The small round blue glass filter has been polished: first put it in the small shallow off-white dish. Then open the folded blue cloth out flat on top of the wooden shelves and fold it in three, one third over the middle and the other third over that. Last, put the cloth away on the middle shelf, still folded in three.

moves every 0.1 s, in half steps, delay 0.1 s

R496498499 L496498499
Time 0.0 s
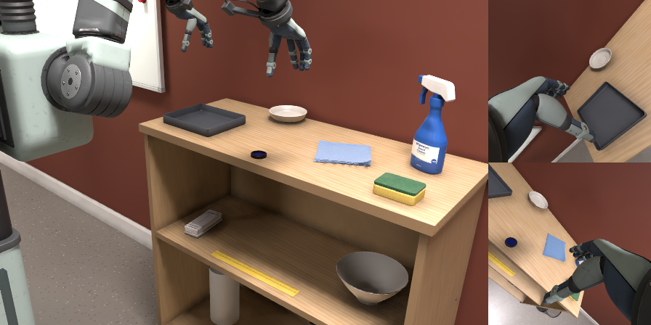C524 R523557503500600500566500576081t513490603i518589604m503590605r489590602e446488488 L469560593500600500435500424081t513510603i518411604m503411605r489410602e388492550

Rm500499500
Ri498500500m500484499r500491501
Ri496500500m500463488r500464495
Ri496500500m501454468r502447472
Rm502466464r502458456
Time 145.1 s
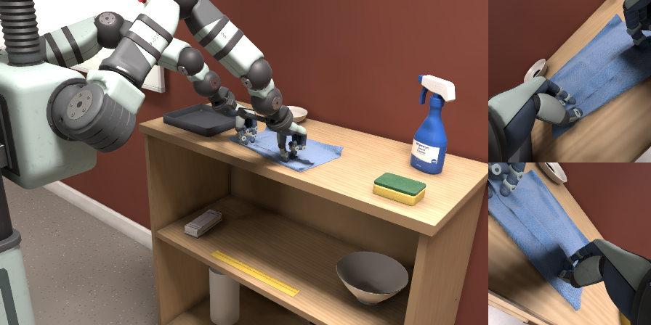C524 R531619531503600503572495569003t513528604i513551605m506537561r492533554e467521505 L506618562517598488426504432004t513473604i513448605m505463563r491466555e417546563

R497504501t500497500i499503500 Lt499504501i499498501
Rt501498500i500502500 L497502501t500503501i500499500
R499504502t501494500i500506500 L499504502t500506501i499496500
R499504502t501495501i500504501 Lt500504501i500497500
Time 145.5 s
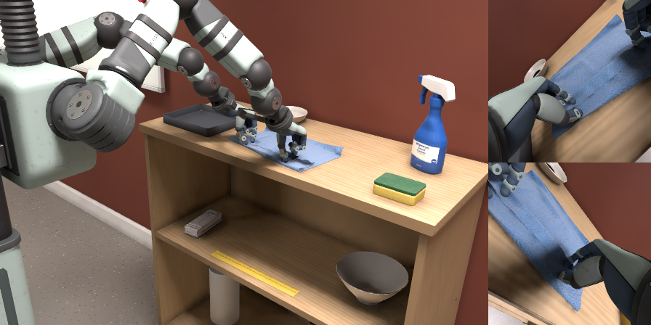C524 R531619532504600503572495569004t512527604i513552605m506537563r492533555e467521505 L506618562517598488426505432005t513473604i513448605m505463563r491466555e417546563

R499504502499500502500t501491501i499507501 L499504502t499507500i499495500
R499504502t501493501 L499504502t499506500
R499504502t501489501i499508500 L502504501t499508500i499495500
Rt501492501i499505500 L500502500499502502500
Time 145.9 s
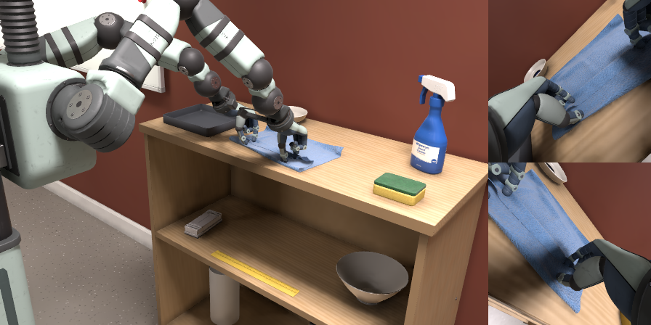C524 R532619532503600503572496569010t512524604i513557605m506537563r492534555e468521505 L506618563517598488426504432010t513477604i512444605m505463563r491466555e417547563

R499504502t501489501i500507500 L500502500t499510501i500494500
L499502502t499508501i500496500
R498502499t501488501i500506500 Lt499511500i500493500
R498504499t501489501 L497504501t500510500i500497500
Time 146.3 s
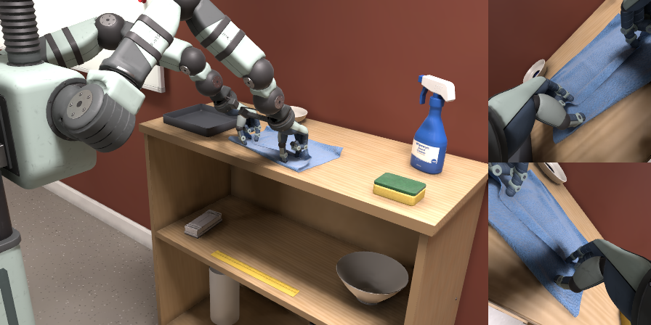C524 R532619533503600503572496569019t513518604i513563605m506537563r492534555e468521505 L507618563516598487426504433018t512482605i512438605m505463563r491466555e417547563

Rt500490500i500501500 Li501500500
Rt500499500i501498500 Lt500501500
R496504499t500509499i501492499m500500499r500500499 L498504499t500491499i501507499m500500498r500500499
Rt500515498i501488498m500500497r500500498 Lt500485498i501511498m500500497r500500497
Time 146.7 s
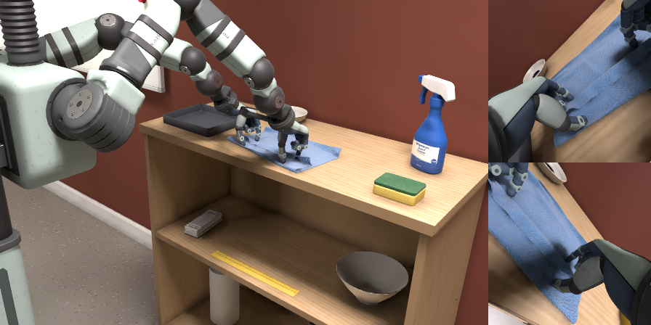C524 R532619533503600503572496569026t513513604i513565605m506537563r492534555e468521505 L507618563516598487426503433024t513487604i513437605m505463563r491466555e417547563

R498504499500500500500t500501500i499500500m499500500r500500501 Lt501484498i501511498
Rt500499501i500501501 Lm500500497r500500498
Rt500502500i500497500m500500501r500501500 Lt500496500i500502500r500500498
Rt500504500i501493499m500500497r500500497 Lt499500501i499499501m500500497r500500498
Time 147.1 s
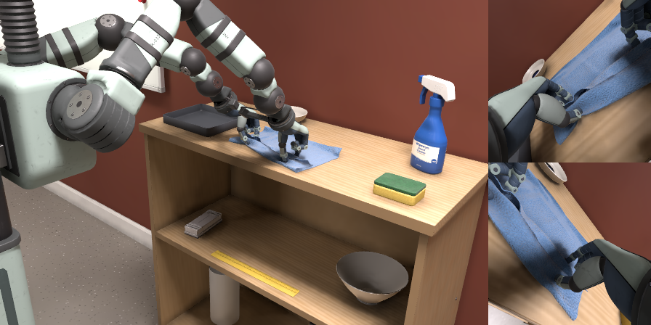C524 R532619533503600502572496569016t513520604i513560605m505537562r492533555e468522505 L507619563516598487426503433003t514472602i514448603m505463559r492466552e417547563

Ri500495499 Lt499502501r500500498
Rt500502500i500499500m500500497r500500498 Lm500500498r500499499
Rm500500498r500501498 Lm500499500
Rt499500500m500500499r500501499 Lt499503501i500499500m500500501r500499501
Rt500499500i500501500 Lm500500502r500500502
Rm500500501r500500501 Lt499506502i500496501m500501502r500501503
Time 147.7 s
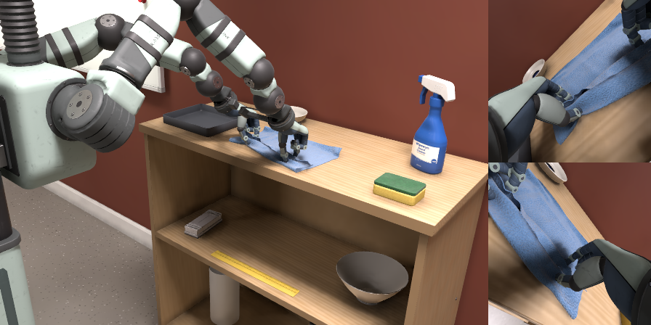C524 R532619533502600502572497569011t513522604i513555605m505537558r492535551e468521505 L507618563516598487426504433004t514471603i513447604m506463557r491465550e417547563

R498500499m500500502r500500502 L496500499t498511502i499492501m500500504r500501504
R498496499i499501501 Lt498513501i499491500m500500504
R498492499m500500502 L494498498t499513501m500500502r500500502
R498482499 L494488498t499512500i500497500m500500502
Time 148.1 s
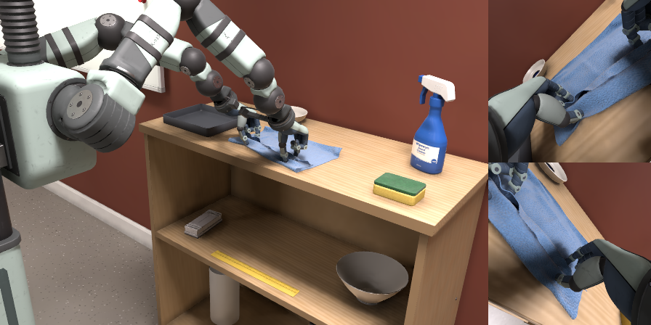C524 R532619533502600502572497569012t513522604i513557605m505536559r492535553e468521505 L507618563516598487426504433013t513477604i513439605m506464561r492466554e417547563

R499474497t500499501r500499501 L492476499t499508500i500501500
R501468492503500497500t500498501i500502500m500500501 L488466504501498496500t499505500i500499501
R507468481507500492500m500500502r500500502 L479464510507496492500t500501500i500498500
R517476466514500484500t500495500i500506500 L468472518514494484500t500499500
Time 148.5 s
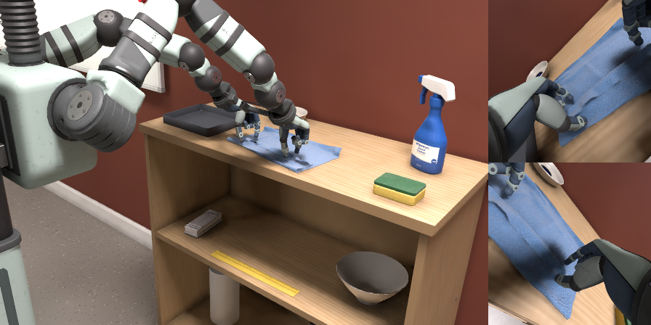C524 R533615532503600503572495569014t513520605i513558606m505536561r492534554e466519503 L506614563517598487426504433025t512488604i512437605m506464563r492466555e416544563

R525484456520500480500t500493500i500507500r500500501 L460482524518494479500
R521492459518500481500 L462490522518494481500
R515494471514500486500 L471492515512496485500
R505496485507500492500 L484496509507498492500
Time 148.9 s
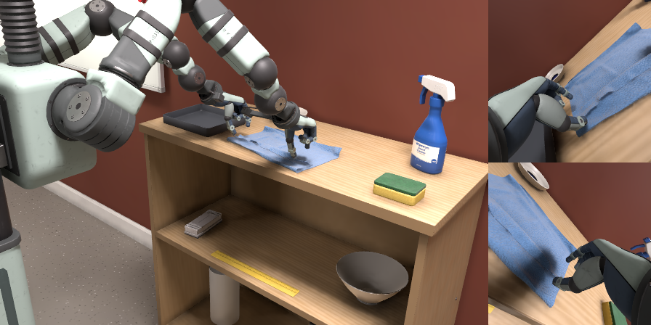C524 R537611525515598514571479568024t513514605i513565606m505536562r492534555e471517496 L500610568529596499431521431026t512488604i512435605m506464563r492466555e410538568

hold
hold
R497498501 L496500499
Le501512509
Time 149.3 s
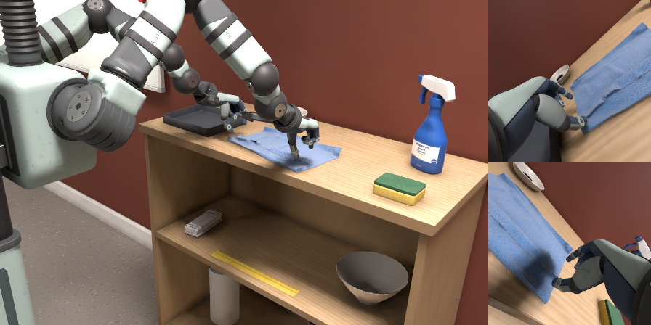C524 R539611523519597518570474567025t513513605i513566606m505536562r492534555e473517494 L498610569533595503432525431026t512487604i512435605m506464563r492466555e409538569

Le499530525
L498498499e497548537
Le497556537
Le496560535
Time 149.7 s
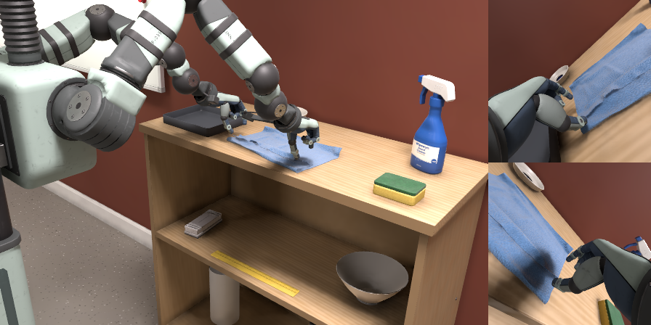C524 R539611523518597518570475567025t513513605i513566606m505536562r492534555e473517494 L498610569532595503432525431026t512487604i512435605m506464563r492466555e409543573

Le498562529
Le497562525
Le497564520
L503498497e501552509
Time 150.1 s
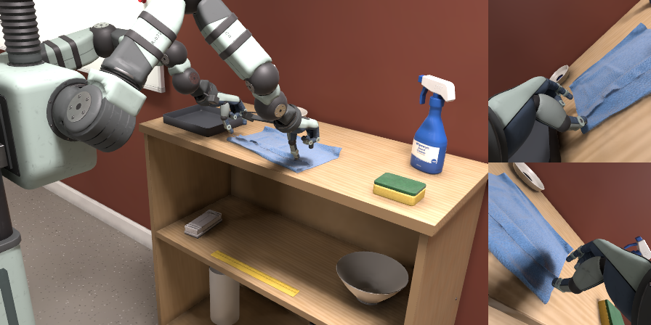C524 R539611523518597518570475567025t513513605i513566606m505536562r492534555e473517494 L498610569532595503432525431026t512487604i512435605m506464563r492466555e408555579

R497502501 L514502490498500499500e511530493
R499504504499500502500 L529504479497502501500e523514477
R500506506497500503500 L543508469497502503500
R501508509496498505500 L548510467496502505500
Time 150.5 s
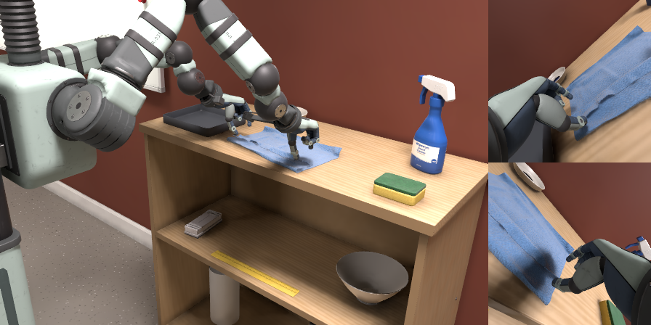C524 R539612524518597517570475567025t513513605i513566606m505536562r492534555e473517495 L503611566531595501431524431026t512487604i512435605m506464563r492466555e411562579

R499512508496498505500 L545514470497502503500
R499514508 L533516478497500501500
R500518506 L517518489497500501500
R500518506 L506516500
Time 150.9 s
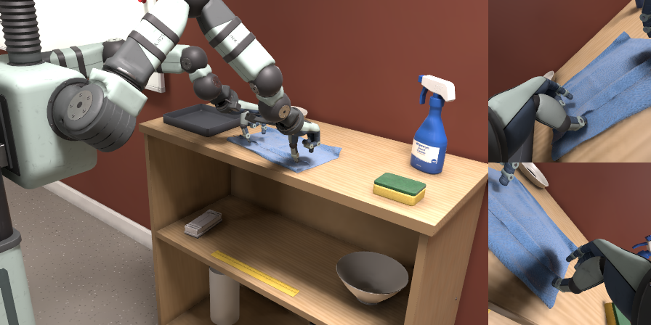C524 R539615525515598515570479568025t513513605i513566606m505536562r492534555e474519496 L512614561529596499430520431026t512487604i512435605m506464563r492466555e418563569

R504512508 L507510509
R509502512 L510504512
R512500515 L513500516
R512498515 L515498516
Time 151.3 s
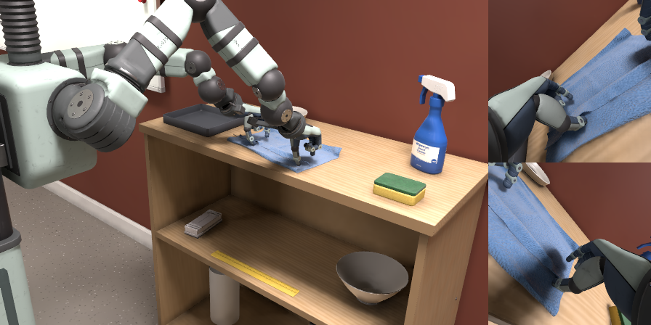C524 R541617527515598515570479568025t513513605i513566606m505536562r492534555e476521498 L514616563529596498430520431026t512487604i512435605m506464563r492466555e419564567

R511496517 L515498518
R511498517 L515498518
R511498517 L515498518
R512498515 L515498516
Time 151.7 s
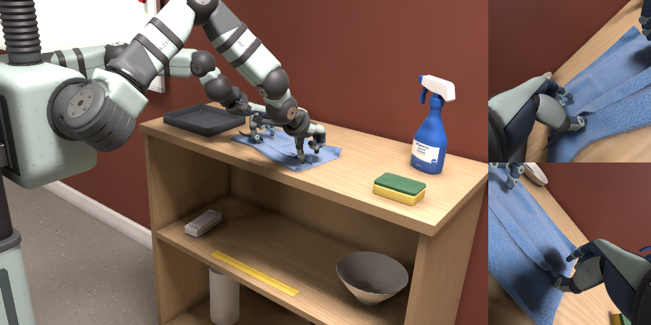C524 R544617531515598515570479568025t513513605i513566606m505536562r492534555e477523499 L518616566529596498430520432026t512487604i512435605m506464563r492466555e420565565

R513496516 L515500516
R512498515 L513498516
R507498511 L510498514
R504498506 L505498508
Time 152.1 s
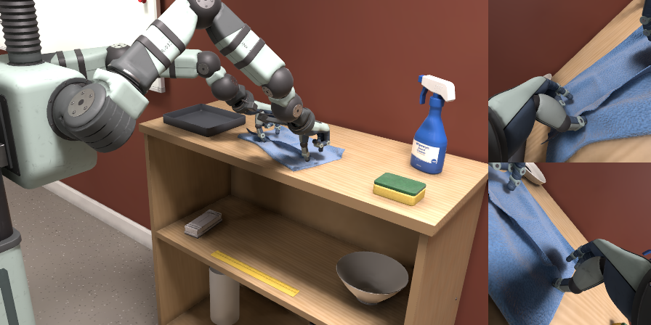C524 R547617534515598515570479568025t513513605i513566606m505536562r492534555e478524500 L522616570529596498430520431026t512487604i512435605m506464563r492466555e422565561

hold
hold
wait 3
R497498501498502499500 L496500499
R496500501 L494502498501500498500
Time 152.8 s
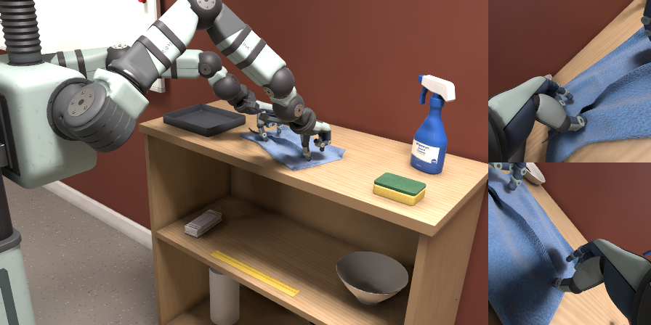C524 R548617535515598515570479568025t513513605i513566606m505536562r492534555e478525500 L522616571529596498430520431026t512487604i512435605m506464563r492466555e423565560

R496502501 L488502491
L482502485
L477500477
L472500473
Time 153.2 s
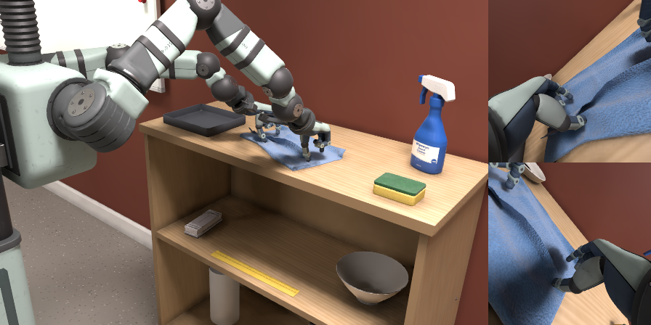C524 R548618535515598514571479568025t513513605i513566606m505536562r492534555e478525501 L521617569529596499430521431024t513485604i512435605m506464563r492466555e422565562

L469500469e491506520
L469498468t500503500
L469498469
L470498470t500503501
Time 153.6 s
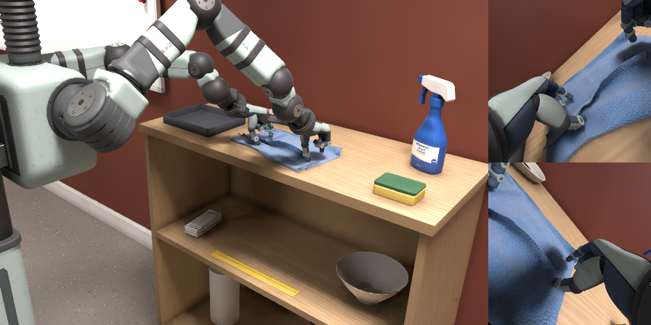C524 R548618535515598514571479568025t513513605i513566606m505536562r492534555e478525501 L516617564530596499430521431023t513485604i512435605m506464563r492466555e420565566

L473498475
L475496480
L479488494t500502500
L482482508
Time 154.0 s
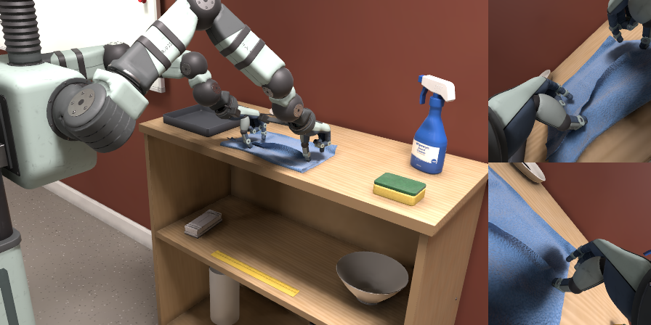C524 R548618535515598514571479568025t513513605i513566606m505536562r492534555e478525501 L510617558529596499430521431026t513487605i512435605m506464563r492466555e418565568

L484480515t500500499
L487484512
L491490507t500499500
hold
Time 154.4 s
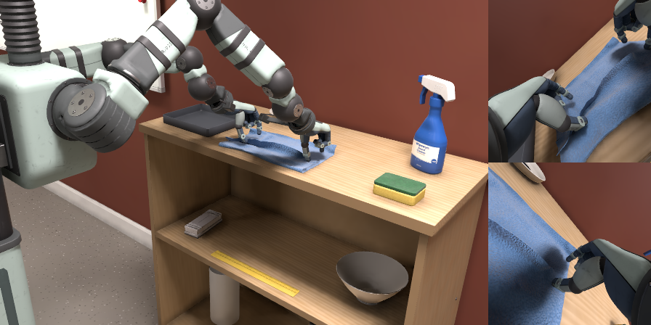C524 R548618535515598514571479568025t513513605i513566606m505536562r492534555e478525501 L508613560529596499430521431026t513488604i512435605m506464563r492466555e416563571

hold
hold
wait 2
L487498495
L475498493
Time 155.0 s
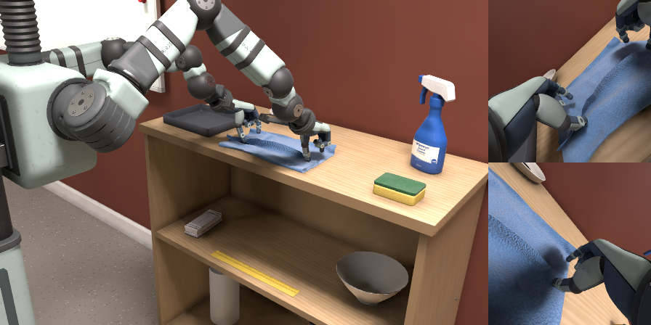C524 R548618535515598514571479568025t513513605i513566606m505536562r492534555e478525501 L507613560529596499430520431026t513487605i512435605m506464563r492466555e416563572

L463498497
L454500503
L455502511e478510530
L461504520e478512530
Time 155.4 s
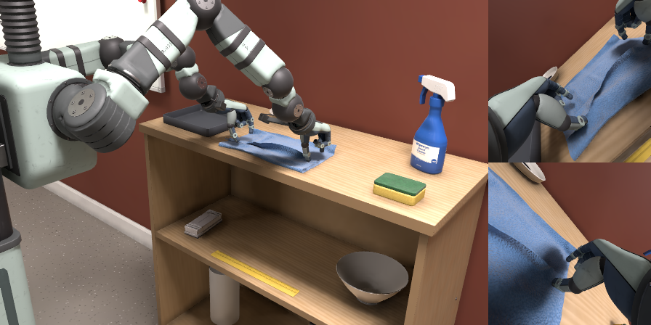C524 R548618535515598514571479568025t513513605i513566606m505536562r492534555e478525501 L501613560530596499430521432026t513487605i512435605m506464563r492466555e413563575

L477508523
L494508521
L508506518
L514502520
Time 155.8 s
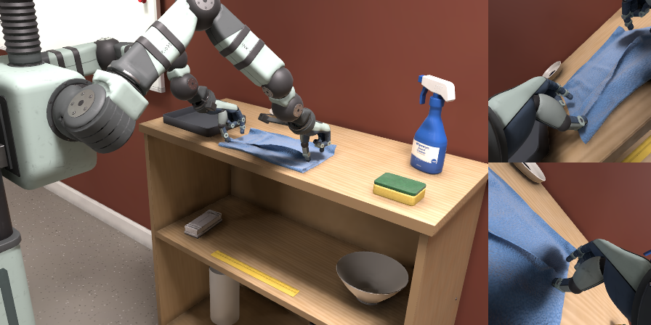C524 R548618535515598514571479568025t513513605i513566606m505536562r492534555e478525501 L497615564529596498430520432026t513487605i512435605m506464563r492466555e409564580

L518500519
L518500521
L518500521
L516500521
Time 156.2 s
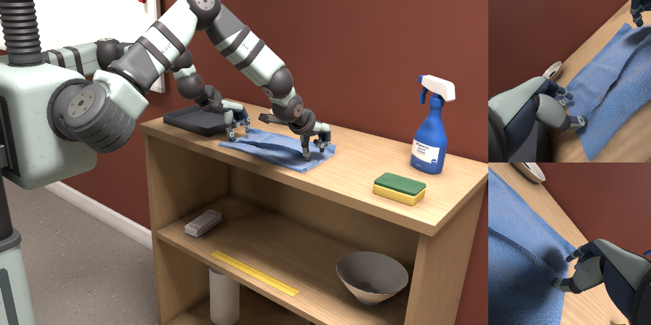C524 R548618535515598514571479568025t513513605i513566606m505536562r492534555e478525501 L501615568529596498430520431026t513487605i512435605m506464563r492466555e409565580

L517500519
L515502518
L510502514
L507502509
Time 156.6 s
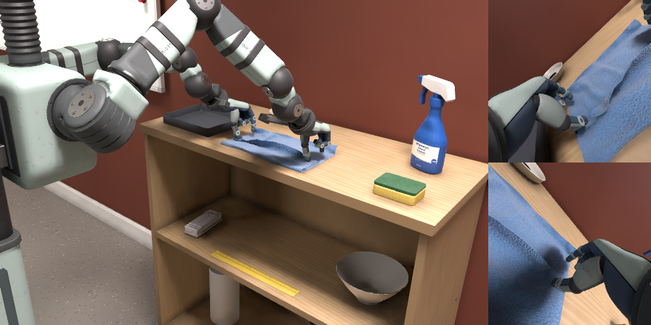C524 R548618535515598514571479568025t513513605i513566606m505536562r492534555e478525501 L505616573529596499430520431026t513487605i512435605m506464563r492466555e410565579

L502500505
hold
hold
hold
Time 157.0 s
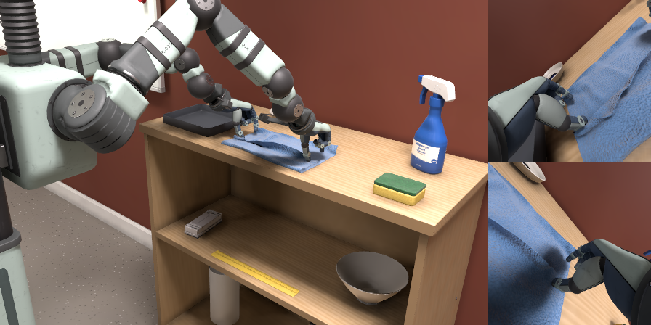C524 R548618535515598514571479568025t513513605i513566606m505536562r492534555e478525501 L506616574529596499430520432026t513487605i512435605m506464563r492466555e411565579

hold
L496490499t500499500
L495484496t500498500i500501500
L490480492499498502500
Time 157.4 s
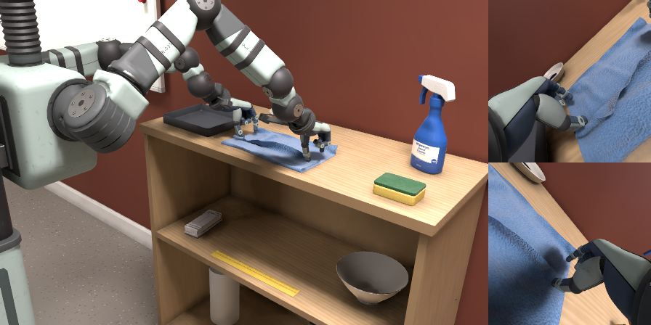C524 R548618535515598514571479568025t513513605i513566606m505536562r492534555e478525501 L506615574529596499430520431025t513487605i512435605m506464563r492466555e411565579

L487484489496498505500t500494499i501506499m500500498r500500499
L483490488494498506500t500497500i500502500m499500500r500500501e505502498
L481496487493498508500t500496500i500504500r500500501
L481500487493498508500t500497500m500500501
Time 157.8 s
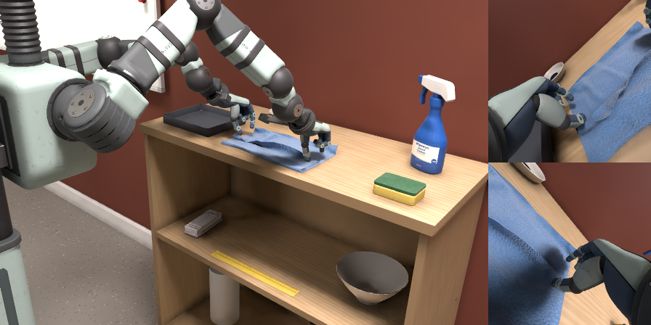C524 R548618535515598514571479568025t513513605i513566606m505536562r492534555e478525501 L503613572526596496430516430019t513483604i513438605m505464562r492466555e411563578

L481500487493498508500t500496500i500504500
L479500486493498508500t500496500i500504500
L480500484493498508500t500496500
L484502486493498508500t500496500i500504500
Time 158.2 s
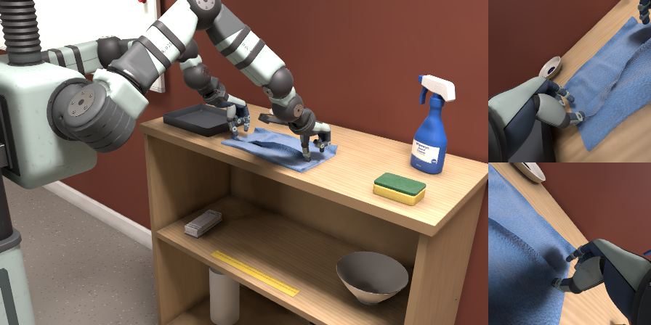C524 R548618535515598514571479568025t513513605i513566606m505536562r492534555e478525501 L500613569520597491431508428013t513478604i513442605m505464562r492466556e411563578

L485504488494498506500t500499500i500501500
L488512493496500505500t500495499i501505499m500500499r500500499e501496498
L491518495t500499500i500501500m500499500e498494499
L496518499t500498500i500502500m500500499
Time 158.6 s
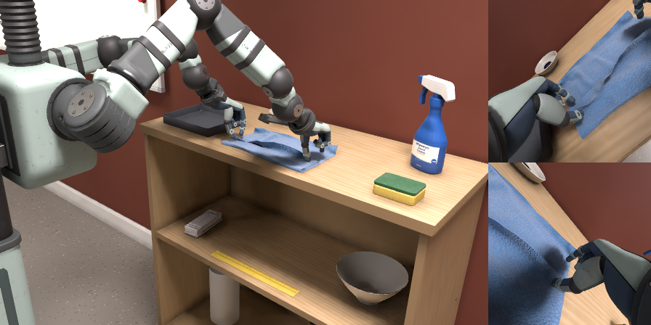C524 R548618535515598514571479568025t513513605i513566606m505536562r492534555e478525501 L497616567516598488431502428007t513474604i514446605m505464562r492466555e412562577

L498514499t500494499i500505499m500500498r500500498
Lt499501500i499500500m500500501r500500501
Lm500500501r500500501
hold
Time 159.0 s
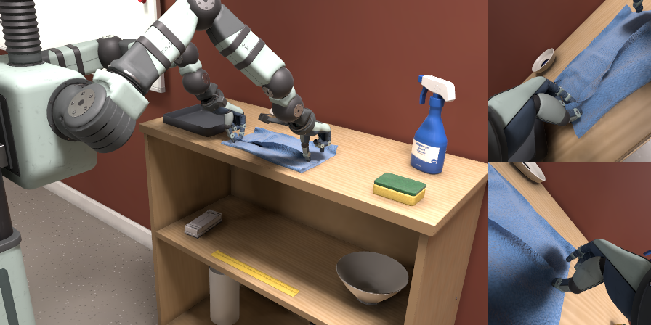C524 R548618535515598514571479568025t513513605i513566606m505536562r492534555e478525501 L498618567516598488431502428004t513473604i513448605m505463562r492466555e412562577

hold
hold
L496496501t500499500
L496494501t501494499i501504499m500500499r500500499
Lt501491498i501508498m500500497r500500497
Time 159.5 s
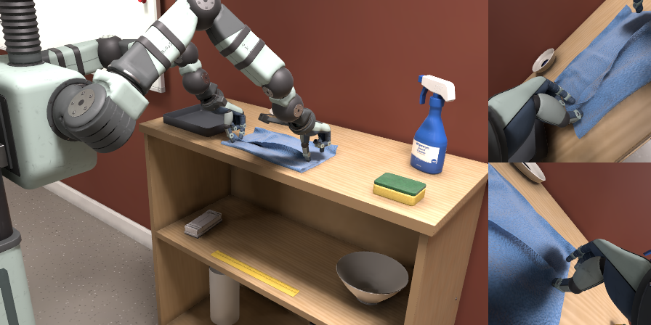C524 R548618535515598514571479568025t513513605i513566606m505536562r492534555e478525501 L497618567516598488431502428007t513475604i513446605m505463562r492466555e412562577

hold
Lm500500497r500500498
Lm500500497r500500498
Lr500500498
Lm500500497r500500498
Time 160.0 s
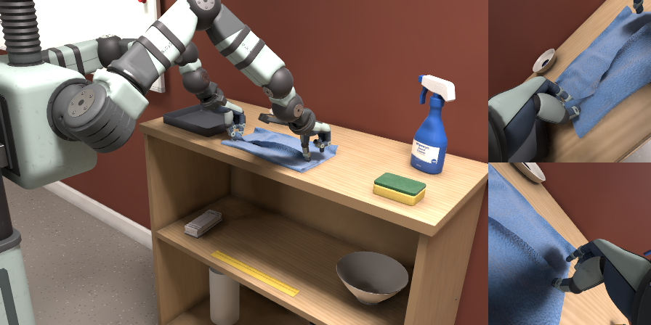C524 R548618535515598514571479568025t513513605i513566606m505536562r492534555e478525501 L497617567516598488431502428000t513467602i514454603m506463557r492466552e412562577

Lr500500498
Lm500500498r500499498
Lm500499498
Lr500499499
Lr500499499
Le502478494
Le500456489
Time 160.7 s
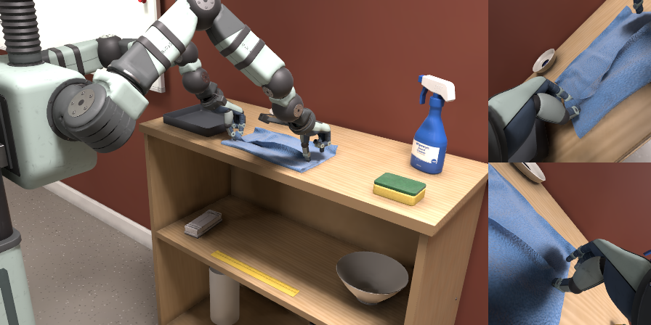C524 R548618535515598514571479568025t513513605i513566606m505536562r492534555e478525501 L497617567516598488431502428000t513467602i514454603m506462554r491465548e412562577

Le502448484
Le501450481
L498498499e503448474
Le502450471
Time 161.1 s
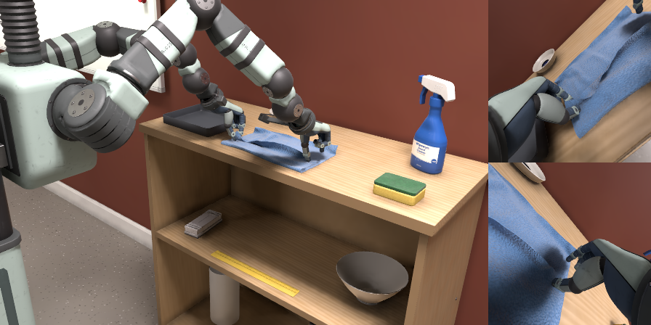C524 R548618535515598514571479568025t513513605i513566606m505536562r492534555e478525501 L497617566516598488431502428000t513467602i514454603m506462554r491464548e412552574

Le503454467
Le502456465
L496498501e504462465
L497494501497500501500e502478477
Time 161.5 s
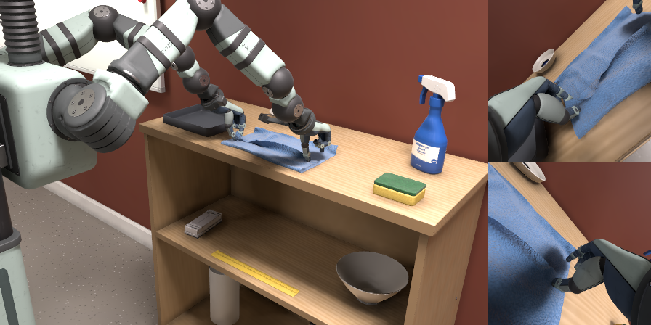C524 R548618535515598514571479568025t513513605i513566606m505536562r492534555e478525501 L498617566516598488431502428000t513467602i514454603m506462554r491464548e412542568

L499490504495500502500
L502484507494502506500
L505478510490502509500
L510480512487504512500
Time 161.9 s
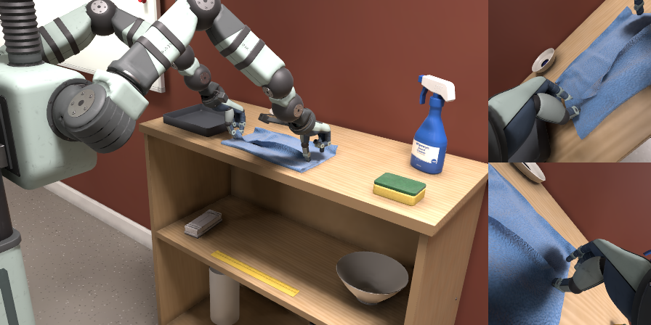C524 R548618535515598514571479568025t513513605i513566606m505536562r492534555e478525501 L498616567514598485431499428000t513467602i514454603m506462554r491464548e412538565

L513488516484504513500
L517498519484504513500
L517506519484504515500
L513514516484506513500
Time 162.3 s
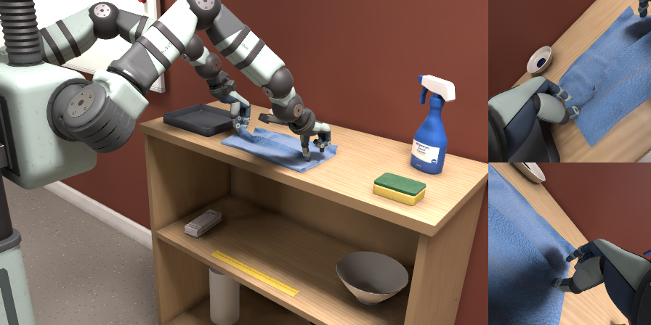C524 R548618535515598514571479568025t513513605i513566606m505536562r492534555e478525501 L501613570504597474430485431000t513467602i514454603m506462554r491464548e414541563

L510516512487504512500
L505514508490504509500
L502508505494502506500
hold
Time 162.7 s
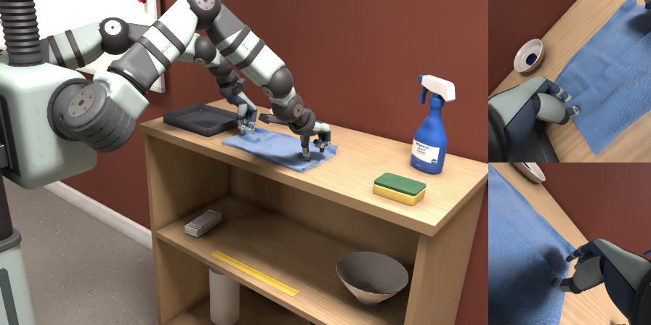C524 R548618535515598514571479568025t513513605i513566606m505536562r492534555e478525501 L504616573494594465429471435000t513467602i514454603m506462554r491464548e420550559

hold
hold
hold
L496498499501500498500
L496498499504500495500
